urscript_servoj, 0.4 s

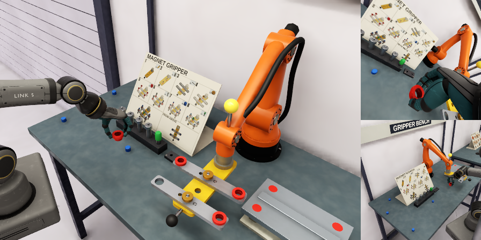R joints -40 -28 -42 128 -31 39 18, 408 -57 215, -1 0 -100, 100 -10 -1, 29, tips 13 17 104, 18 58 105, 3 59 105. Torso joints 554. Base. Camera 214 -746 782, 42 69 -60, 86 -51 1
servoj([-0.6903, -0.4934, -0.7384, 2.2415, -0.5345, 0.6767, 0.3209])
rq_move(163)
set_thumb([0.013, 0.017, 0.104])
set_index([0.018, 0.058, 0.105])
set_middle([0.003, 0.059, 0.105])
set_torso([0.554])
set_base([0.000, 0.000, 0.0000])

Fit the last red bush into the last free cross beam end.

servoj([-0.8323, -0.4764, -1.0457, 2.1266, -0.4892, 0.6562, 0.0970])
rq_move(209)
set_thumb([0.013, 0.027, 0.103])
set_index([0.018, 0.053, 0.104])
set_middle([0.003, 0.055, 0.104])
